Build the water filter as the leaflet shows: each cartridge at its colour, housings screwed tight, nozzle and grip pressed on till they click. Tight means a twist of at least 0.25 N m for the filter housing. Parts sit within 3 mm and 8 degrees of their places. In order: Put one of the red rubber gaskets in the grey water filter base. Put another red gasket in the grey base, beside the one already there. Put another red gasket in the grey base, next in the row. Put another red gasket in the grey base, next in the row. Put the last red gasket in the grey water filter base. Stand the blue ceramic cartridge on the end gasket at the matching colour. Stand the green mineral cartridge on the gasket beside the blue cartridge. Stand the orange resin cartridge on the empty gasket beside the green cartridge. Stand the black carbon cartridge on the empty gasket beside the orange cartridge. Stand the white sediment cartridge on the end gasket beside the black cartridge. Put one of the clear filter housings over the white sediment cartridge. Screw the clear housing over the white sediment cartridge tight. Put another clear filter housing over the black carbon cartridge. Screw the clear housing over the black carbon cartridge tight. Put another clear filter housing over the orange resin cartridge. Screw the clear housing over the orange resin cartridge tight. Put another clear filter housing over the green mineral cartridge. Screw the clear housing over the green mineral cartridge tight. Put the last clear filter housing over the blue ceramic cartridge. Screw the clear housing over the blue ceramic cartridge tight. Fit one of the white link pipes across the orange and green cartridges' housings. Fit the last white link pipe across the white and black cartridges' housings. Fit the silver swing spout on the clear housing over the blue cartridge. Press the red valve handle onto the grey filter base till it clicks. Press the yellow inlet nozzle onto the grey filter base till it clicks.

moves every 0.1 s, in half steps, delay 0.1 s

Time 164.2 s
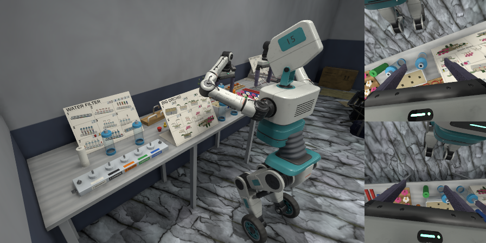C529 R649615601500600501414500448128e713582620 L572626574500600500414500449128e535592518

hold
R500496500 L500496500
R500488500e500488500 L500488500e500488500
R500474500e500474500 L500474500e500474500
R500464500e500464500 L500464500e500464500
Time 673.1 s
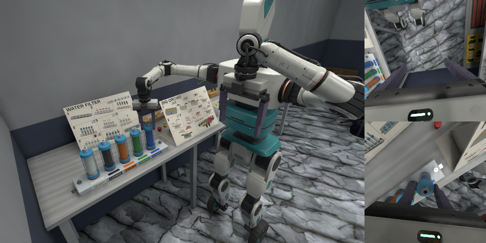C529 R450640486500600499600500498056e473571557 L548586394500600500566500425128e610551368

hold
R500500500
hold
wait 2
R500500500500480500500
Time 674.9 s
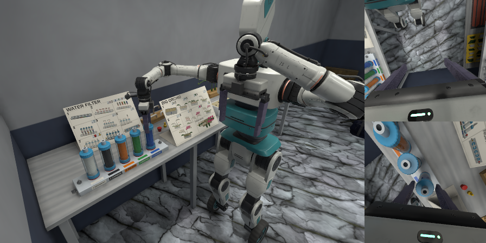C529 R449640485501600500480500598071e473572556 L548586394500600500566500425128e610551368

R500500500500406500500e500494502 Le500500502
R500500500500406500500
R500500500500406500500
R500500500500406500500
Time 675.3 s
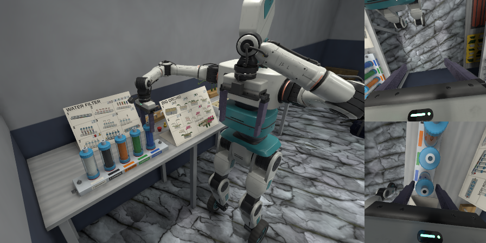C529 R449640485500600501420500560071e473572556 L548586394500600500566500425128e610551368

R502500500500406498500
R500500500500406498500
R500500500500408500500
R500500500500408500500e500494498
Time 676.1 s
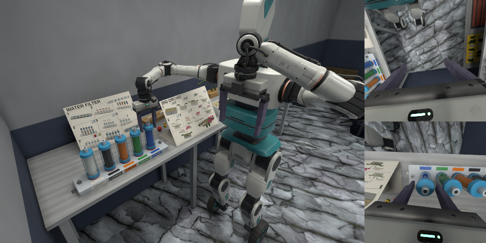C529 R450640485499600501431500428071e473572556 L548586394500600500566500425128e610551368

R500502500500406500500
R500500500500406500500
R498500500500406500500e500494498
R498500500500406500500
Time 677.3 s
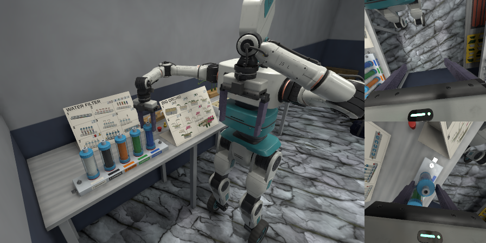C529 R450640486500600499589500455071e473573557 L548586394500600500566500425128e610550368

hold
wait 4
R500500498500500500497
hold
hold
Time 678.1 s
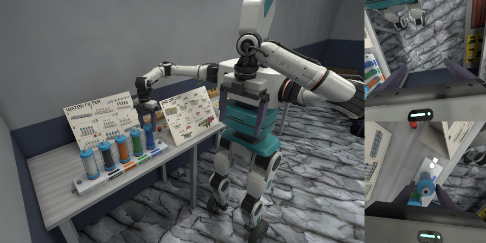C529 R450640485500600499589500455071e473573556 L548586394500600500566500425128e610550368

hold
R500500500500500500497
hold
R500500500500500500497
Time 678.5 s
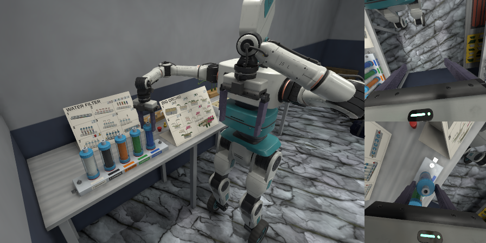C529 R450640485500600499589500455065e473573556 L548586394500600500566500425128e610550368

hold
R500500500500500500497
hold
R500500500500500500497
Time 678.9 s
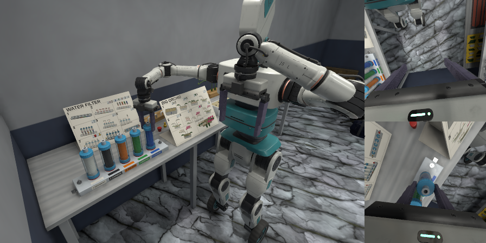C529 R450640485500600499589500455059e473573556 L548586394500600500566500425128e610550368

hold
R498500502500500502497
hold
R498500502502500500497
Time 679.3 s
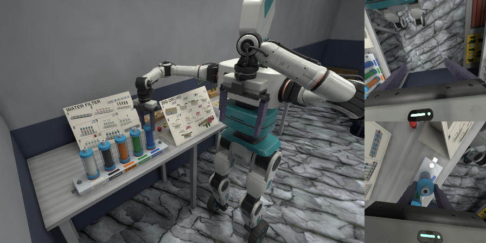C529 R450640485500600499589500455057e473573557 L548586394500600500566500425128e610550368

R498500502502500500497
hold
R498500502500500502497
hold
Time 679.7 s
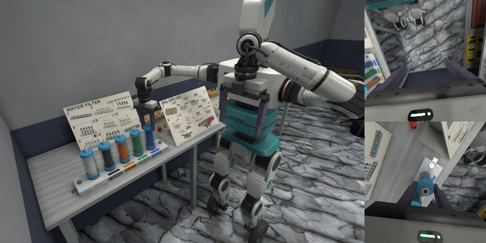C529 R450640485500600499589500455057e473573556 L548586394500600500566500425128e610550368

hold
R498502502500514500500
R498504502500526500500
R498504502500526500500e502492500
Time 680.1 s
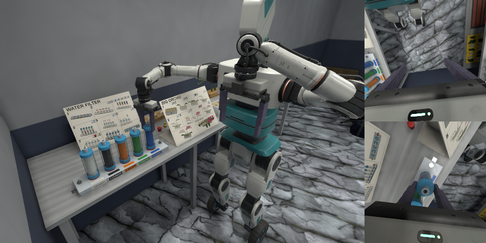C529 R450640485500600499585500447056e473573556 L548586394500600500566500425128e610550368

R498504502500528500500
R498504502502548500500
R498504502502570500500
R498504502500586500500
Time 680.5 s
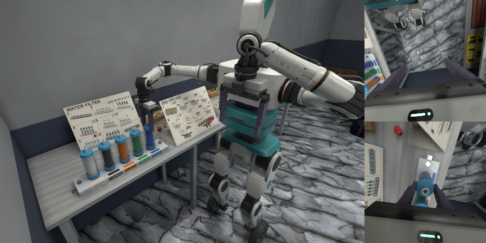C529 R450640485500600500560500420056e473572556 L548586394500600500566500425128e610551368

R498504502500594500500
R498504502500598500500
R500504502500598500500
R500502500500598500500e500496498
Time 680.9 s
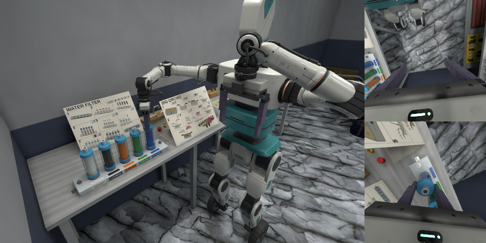C529 R450640485499600500492500400056e473573557 L548586394500600500566500425128e610551368

R500502500500598500500e500494498
R500502500500598500500e500498500
R500502500500598500500e500500500
R500502500500596500500e500498500
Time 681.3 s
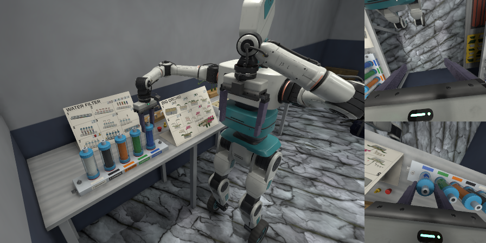C529 R450640485499600501426500433056e473572557 L548586394500600500566500425128e610551368

R500502500500596500500
R498502500500596500500
R498502500500596500500
R498502500500596500500
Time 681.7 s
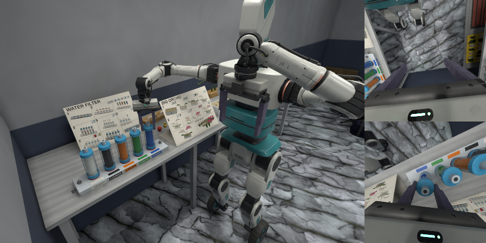C529 R450640485500600501400500500056e473572556 L548586394500600500566500425128e610551368

R498502498500598500500
R498502498500598500500e500494498
R498502498500596500500
R496500499500596500500
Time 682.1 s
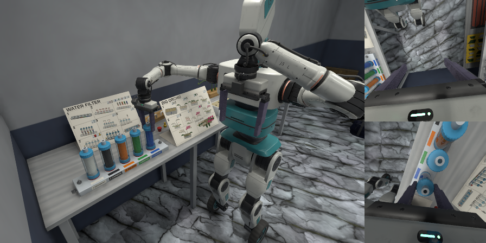C529 R449640485501600501427500568056e473572556 L548586394500600500566500425128e610551368

R496500500498596500500
R496500500498598500500
R496500500500598500500
R496500500500596500500
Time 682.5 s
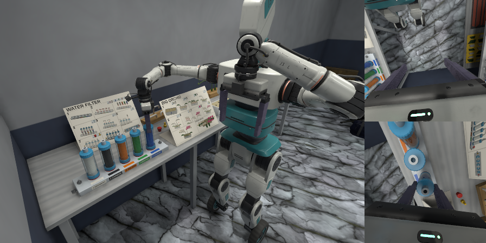C529 R449640485501600500493500600056e473572556 L548586394500600500566500425128e610551368

R496500500500596500500e500494498
R496500500500598500500e500492500
R496500500500596502500e500496500
R496500500500592502500e500498498
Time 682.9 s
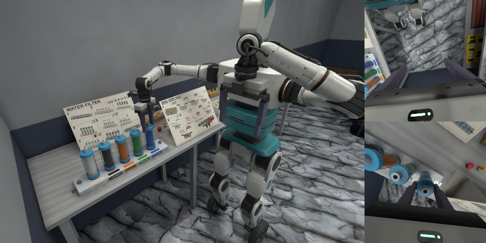C529 R449640485501600499562500579056e473572556 L548586394500600500566500425128e610550368

R496500500500586500500
R498500500500574500500
R498500498500564500500
R500500496500552500500
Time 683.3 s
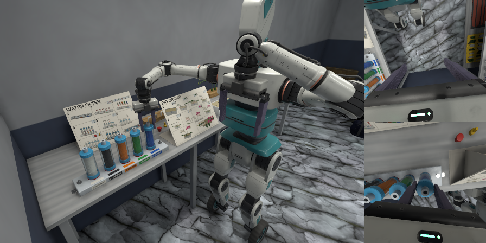C529 R449640486500600499594500534057e473572557 L548586394500600500566500425128e610551368

R498500496500538500500
R498500498500522500500
R498498498500510500500
hold
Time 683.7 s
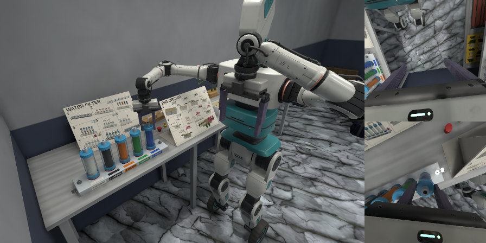C529 R449640486500600500598500518057e473572556 L548586394500600500566500425128e610551368

hold
R498498496500504500504
hold
hold
hold
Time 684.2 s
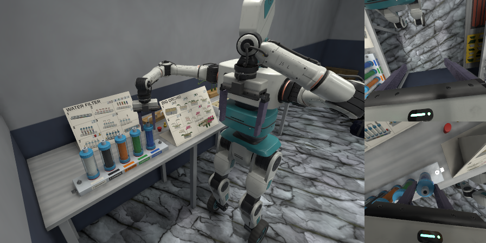C529 R449640486500600500599500516056e473572556 L548586394500600500566500425128e610551368

hold
hold
hold
R498498498498504500500
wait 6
R498498498500504500500
R498498498500504500516
hold
hold
hold
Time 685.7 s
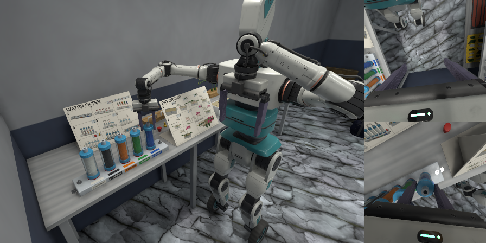C529 R449640486500600499599500515073e473572556 L548586394500600500566500425128e610551368

R500502500500502500500
hold
hold
hold
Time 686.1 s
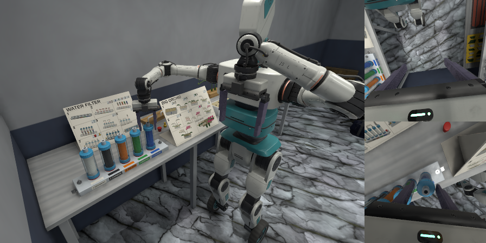C529 R449640485500600499599500514072e473572556 L548586394500600500566500425128e610551368

R502482500500488500500
R502464500500476500500
R500454500500470500500
R500450500500466500500
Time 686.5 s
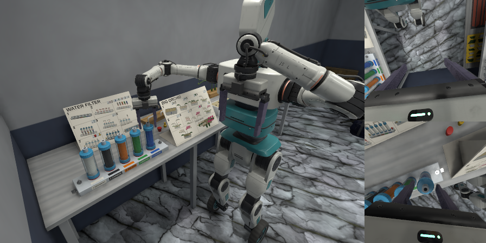C529 R449634486500600499596500529072e473570556 L548586394500600500566500425128e610551368

R500448500500466500500
R498448502500466500500
R493460511502464500500
R488474520500464500500
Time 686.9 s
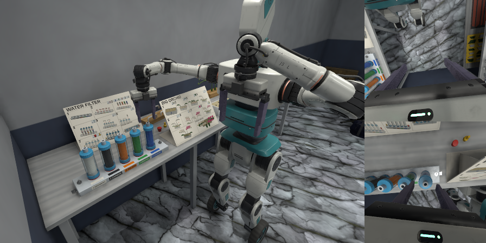C529 R448623486500600499584500554072e473568556 L548586394500600500566500425128e610551368

R482488530500464500500
R478498537500464500500
R477502539500466500500
R477502541500464500500e511498525
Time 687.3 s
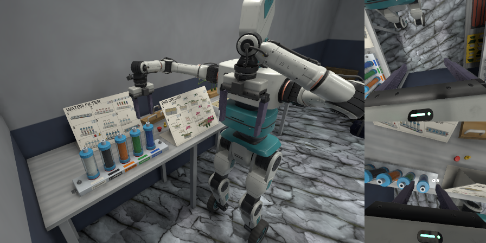C529 R444622494500600499566500575072e475568561 L548586394500600500566500425128e610551368

R477500541502464500500
R477500539500466500500
R476502537500464500500
R477502539500464500500
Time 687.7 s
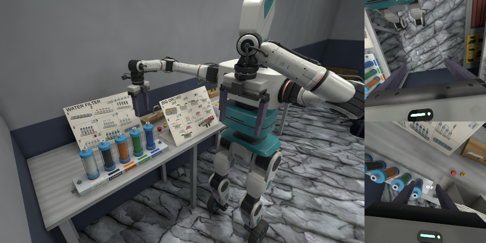C529 R438622503501600499543500590072e477569566 L548586394500600500566500425128e610551368

R477502539500464502500
R477502539500464502500
R477502539502464500500
R479502541502464500500
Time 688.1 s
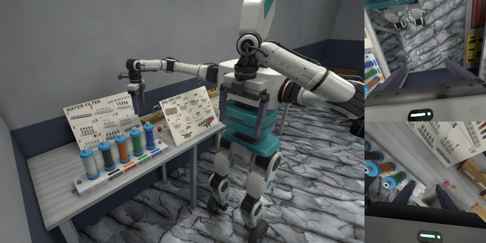C529 R433622511501600500516500599072e479570569 L548586394500600500566500425128e610551368

R479502543500466500500
R479502545500466500500
R482504547500464500500
R484504546500464502500
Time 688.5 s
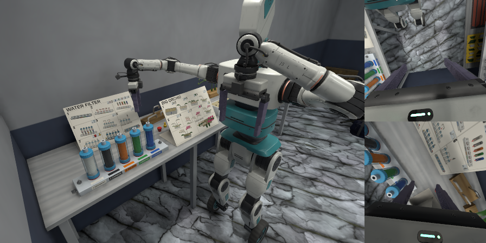C529 R429623521501600500489500599072e481571573 L548586394500600500566500425128e610551368

R488506552500464502500
R491508558500464500500
R496510565500464500500
R503514572500464500500
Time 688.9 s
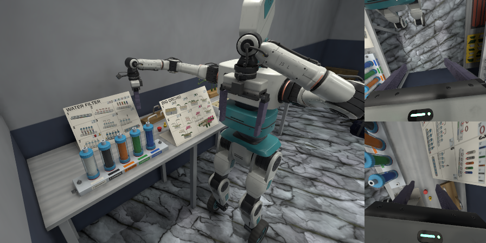C529 R427625534501600500462500592072e486572579 L548586394500600500566500425128e610551368

R514518579500468500500
R520520584500470500500
R526520583500472500500
R528522583502476500500
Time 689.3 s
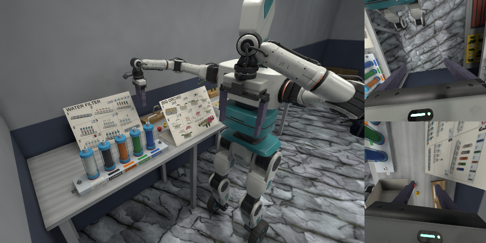C529 R431629552501600500441501581072e496575589 L548586394500600500566500425128e610551368

R530522583502476500500e553518538
R528524583500476500500e551522534
R525534575500478500500
R522546564500482500500
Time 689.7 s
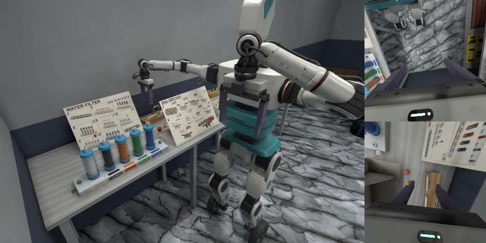C529 R437635570500600500427500569072e507579598 L548586394500600500566500425128e610551368

R515556538502488498500
R506560515
R500552504
R500540500
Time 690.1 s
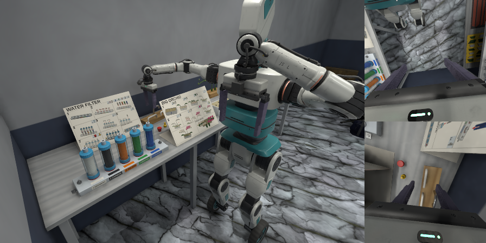C529 R439647575501600501424500565072e511579599 L548586394500600500566500425128e610551368

R500522500
hold
hold
hold
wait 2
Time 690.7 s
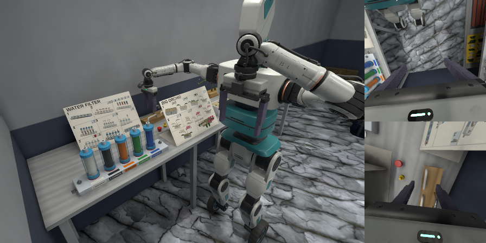C529 R439650575501600501424500565072e511579599 L548586394500600500566500425128e610551368

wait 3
R500518500500500500493e502508500
R500536500
R500548500
R500554500498498500504
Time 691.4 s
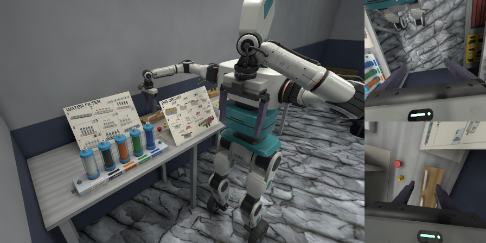C529 R439655575501600501424500565069e510579599 L548586394500600500566500425128e610551368

R500552500498498502493
R500546500500500502500
R500536500
R500524500
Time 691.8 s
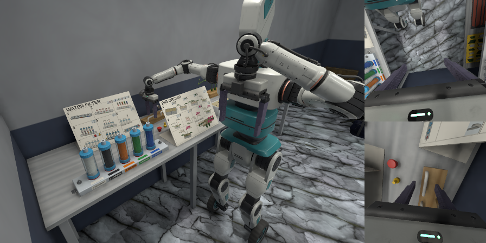C529 R440666575501600501423500564065e508579598 L548586394500600500566500425128e610551368

R500512500500500500493
hold
R500500500500500500493
hold
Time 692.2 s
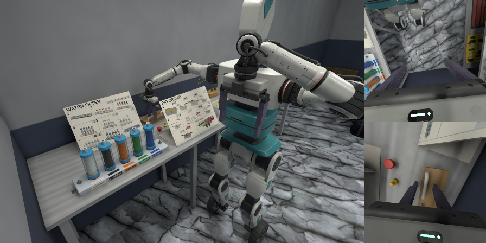C529 R440669575501600501423500564044e508579598 L548586394500600500566500425128e610551368

R500500500500500500493
hold
R500500500500500500497
hold
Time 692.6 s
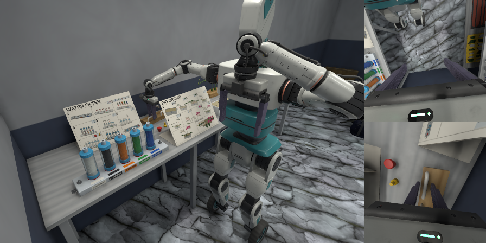C529 R440669575501600501423500564034e508579598 L548586394500600500566500425128e610551368

hold
R500500500500500500495
hold
R500500500500500500495
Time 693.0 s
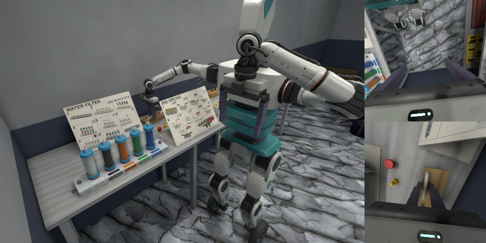C529 R440669575501600501423500564029e508579598 L548586394500600500566500425128e610551368

hold
R500500500500500500495
hold
R500500500500500500495
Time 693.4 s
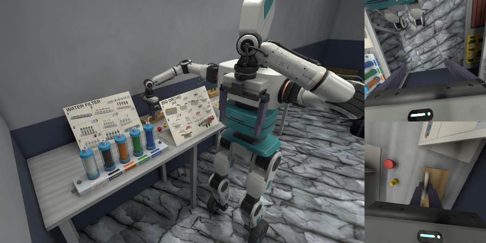C529 R440669575501600501423500564019e508579598 L548586394500600500566500425128e610551368

hold
R500500500500500500495
hold
R500500500500500500497
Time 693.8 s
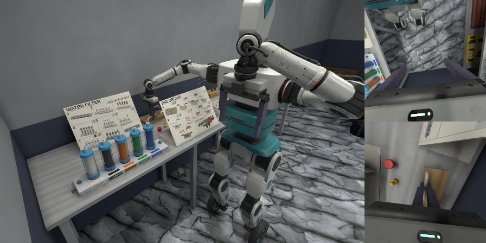C529 R440669575501600501423500564011e508579598 L548586394500600500566500425128e610551368

hold
R500500500500500500497
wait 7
R500488500
R500476502e511508505
R500466502
R500458498
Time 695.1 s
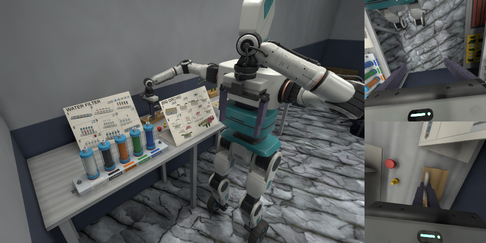C529 R440665575501600501423500564011e509580599 L548586394500600500566500425128e610551368

R500450496
R497444490500502500500
R489442473
R480440456500502500500
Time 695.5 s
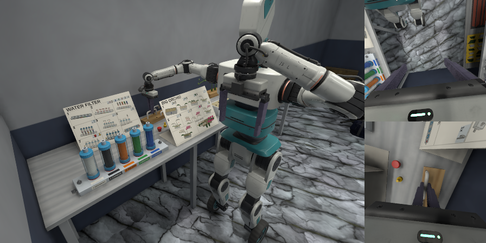C529 R439654574500600501424500565011e509579599 L548586394500600500566500425128e610551368

R473438445500504500500
R470438439500506500500
R472438435
R474440433500504498500
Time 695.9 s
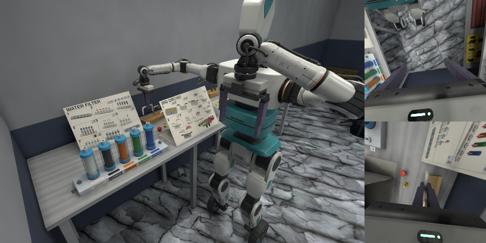C529 R433640561500600500426500567011e500577593 L548586394500600500566500425128e610551368

R471444431
R471450427500504500500
R472456423
R472460421500504500500
